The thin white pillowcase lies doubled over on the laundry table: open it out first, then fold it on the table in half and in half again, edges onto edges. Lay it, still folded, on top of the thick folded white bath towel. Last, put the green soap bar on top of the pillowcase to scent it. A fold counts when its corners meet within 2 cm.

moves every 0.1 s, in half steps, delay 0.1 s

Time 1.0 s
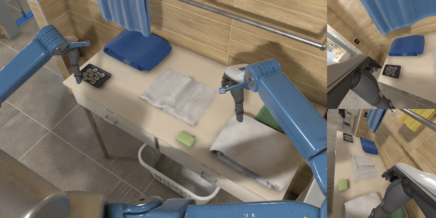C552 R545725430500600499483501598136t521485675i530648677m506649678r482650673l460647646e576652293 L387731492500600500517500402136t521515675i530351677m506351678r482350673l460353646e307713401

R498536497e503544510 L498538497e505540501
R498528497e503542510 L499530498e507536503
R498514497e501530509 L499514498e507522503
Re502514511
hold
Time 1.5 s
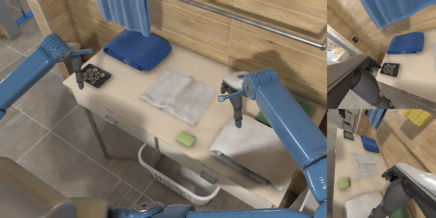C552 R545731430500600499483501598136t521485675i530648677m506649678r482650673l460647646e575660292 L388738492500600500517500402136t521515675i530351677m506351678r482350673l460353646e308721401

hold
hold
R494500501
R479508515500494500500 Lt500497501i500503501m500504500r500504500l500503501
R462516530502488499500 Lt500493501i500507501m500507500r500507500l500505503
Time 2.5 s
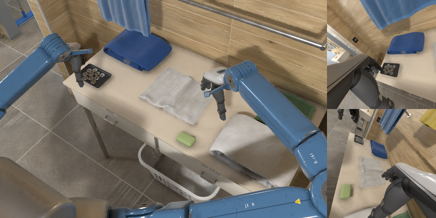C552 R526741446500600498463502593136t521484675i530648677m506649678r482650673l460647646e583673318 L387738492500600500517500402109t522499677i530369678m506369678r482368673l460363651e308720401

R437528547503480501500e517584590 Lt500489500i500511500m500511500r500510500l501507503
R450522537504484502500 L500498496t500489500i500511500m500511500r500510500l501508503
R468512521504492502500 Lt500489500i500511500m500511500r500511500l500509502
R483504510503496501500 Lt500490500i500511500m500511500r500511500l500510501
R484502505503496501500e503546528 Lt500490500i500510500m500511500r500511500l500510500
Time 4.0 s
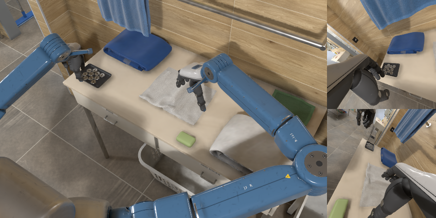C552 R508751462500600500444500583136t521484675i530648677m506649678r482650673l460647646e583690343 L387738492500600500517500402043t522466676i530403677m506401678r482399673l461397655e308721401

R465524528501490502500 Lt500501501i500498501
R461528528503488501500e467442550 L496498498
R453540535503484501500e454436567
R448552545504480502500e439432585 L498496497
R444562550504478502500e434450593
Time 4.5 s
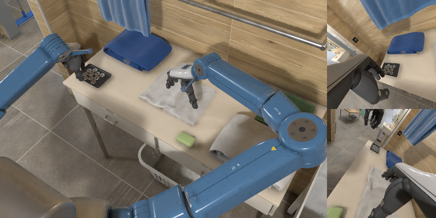C552 R497762472500600499432500574136t521484675i530649677m506649678r482650673l460647646e572671360 L387738492500600500517500402045t521467677i530401678m505401678r482399673l461397655e308720401

R446566551504478502500e436478596
R452564545504480502500e450514588
R456556540504484502500e465536574
R465544530505486504500e475542559
R472532524505490504500e482538544
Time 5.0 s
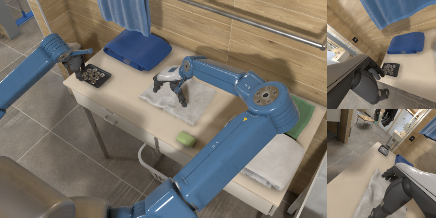C552 R485779484499600499420500560136t521484675i530649677m506649678r482650673l460647646e559673381 L388738492500600500517500402045t521467677i530401678m505401678r482399673l461397655e308720401

R484518512505494501500
hold
hold
hold
hold
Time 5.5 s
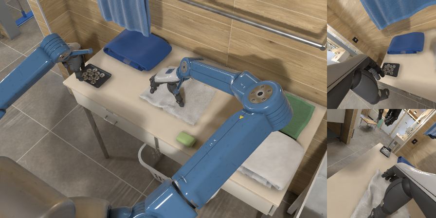C552 R483781486499600502418498557136t521484675i530649677m506649678r482650673l460647646e558675383 L387738492500600500517500402045t521467677i530401678m505401678r482399673l461397655e308720401

hold
R498496497
R498494497 L497496495
L497496495
hold
R498496497
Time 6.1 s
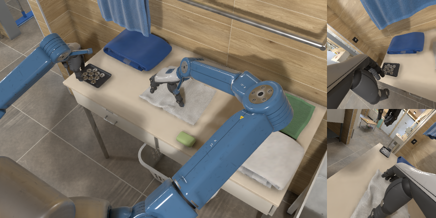C552 R483781486499600502418498557136t521484675i530649677m506649678r482650673l460647646e559675383 L387738491500600500517500402045t521467677i530401678m505401678r482399673l461397655e307720401

hold
R501502495
R509514492
R517524490498500501500
R518524491
R512516493
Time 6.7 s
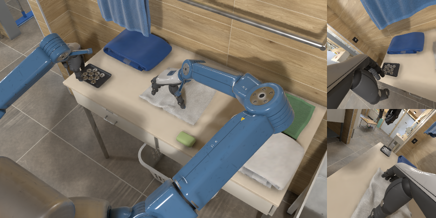C552 R485785485498600501418498557136t521484675i530649677m506649678r482650673l460647646e561678382 L387738491500600500517500402045t521467677i530401678m505401678r482399673l461397655e307720401

hold
hold
hold
hold
R499498498
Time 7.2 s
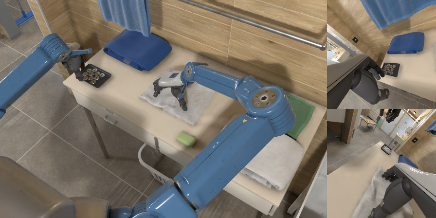C552 R486787485498600501418498557136t521484675i530649677m506649678r482650673l460647646e561679382 L387738491500600500517500402045t521467677i530401678m505401678r482399673l461397655e307720401

R499500498
R499502498
R498504497
R500504496
R500502496
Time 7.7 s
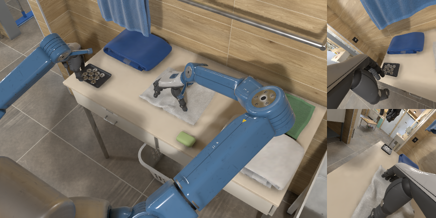C552 R487788485498600501418498557136t521484675i530649677m506649678r482650673l460647646e561680382 L387738492500600500517500402045t521467677i530401678m505401678r482399673l461397655e307720401

R499502498
R499502498
R498504497
R498504497
R498504497
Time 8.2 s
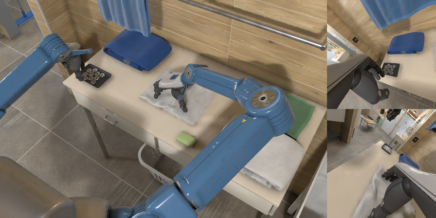C552 R487790485498600501418498557136t521484675i530649677m506649678r482650673l460647646e561680383 L387738492500600500517500402045t521467677i530401678m505401678r482399673l461397655e307720401

R498496497
hold
hold
R501498497
hold
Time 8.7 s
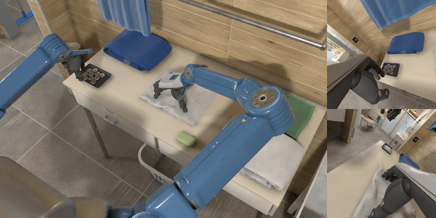C552 R487790485498600501418498557136t521484675i530649677m506649678r482650673l460647646e561680383 L387738492500600500517500402045t521467677i530401678m505401678r482399673l461397655e308720401

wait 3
R498500497
R498502497
Rt501501500
R493502497
R479502492
R464502487t501502501
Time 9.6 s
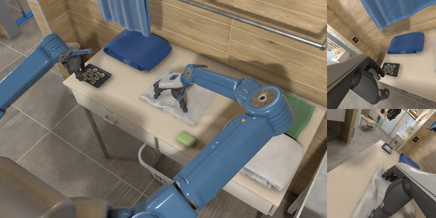C552 R486790485499600501418498557136t521483674i530649677m506649678r482650673l460647646e560680383 L387738491500600500517500402045t521467677i530401678m505401678r482399673l461397655e308720401

R456502484
R451502480500500500500t501503501
R450502479t502504501
R452502475500500500500t502504501
R457504470
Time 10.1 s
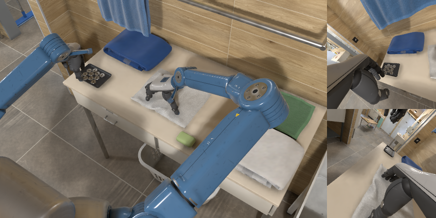C552 R474790481499600501418499558136t521483675i530649677m505650678r482650673l460647646e554673387 L387738491500600500517500402045t521467677i530401678m505401678r482399673l461397655e308720401

R459504466t501503501
R460502461
R464504459
R465504458t502503501m501499501
R465504458
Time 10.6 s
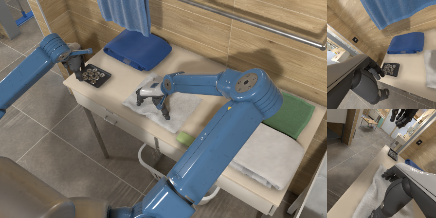C552 R464790473499600501418499558136t520484675i530649677m505650678r482650673l460647646e548665388 L387738491500600500517500402045t521467677i530401678m505401678r482399673l461397655e308720401

R466504455
R467504457t503504501
R470504462m501498500
R478504471
R487504482t503503500
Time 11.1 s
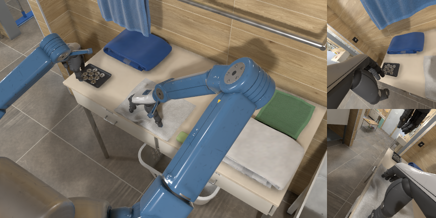C552 R456790463499600501418499558136t521486675i530649677m506649678r482650673l460647646e541655389 L387738491500600500517500402045t521467677i530401678m505401678r482399673l461397655e308720401

hold
hold
Rt502502501
hold
Rm500499501
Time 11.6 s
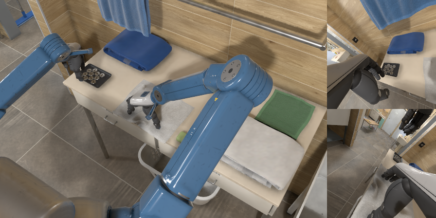C552 R456790462499600501418499558136t523487675i530649677m506649678r482650673l460647646e540655389 L387738491500600500517500402045t521467677i530401678m505401678r482399673l461397655e308720401

R497504495500500500500
Rt501502500
hold
hold
hold
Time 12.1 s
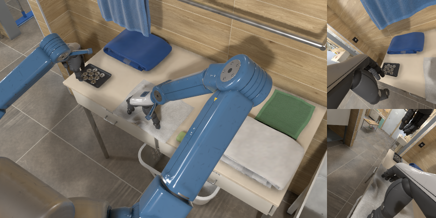C552 R455790462499600501418498558136t523487675i530649677m506649678r482650673l460647646e540655389 L387738491500600500517500402045t521467677i530401678m505401678r482399673l461397655e308720401

Rt500502501m500499500
hold
Rm499500500
R500504496
Rt500502500
hold
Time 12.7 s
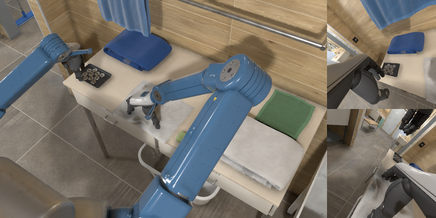C552 R455790462499600501418499558136t522488675i530649677m505649678r482650673l460647646e540655389 L387738491500600500517500402045t521467677i530401678m505401678r482399673l461397655e308720401

hold
R498482497
R500464496
R510446494t499498501m501500500
R523440491t499496500
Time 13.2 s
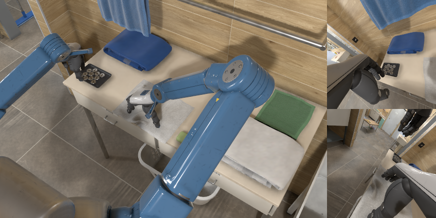C552 R456785462499600501418499558136t522489675i530649677m505649678r482650673l460647646e544653384 L387738492500600500517500402045t521467677i530401678m505401678r482399673l461397655e308720401

R530444491t499496500
R529454494e532510472
R517474497e514506489
Re503508505
hold
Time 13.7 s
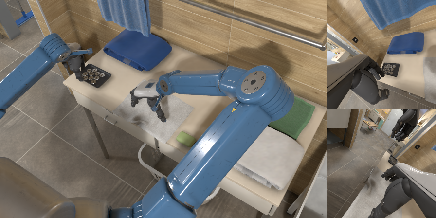C552 R462774461498600501418498558136t521484675i530649677m506649678r482650673l460647646e551654377 L387738491500600500517500402045t521467677i530401678m505401678r482399673l461397655e308720401

hold
hold
R501496497
R503494498
R509492499502502499500
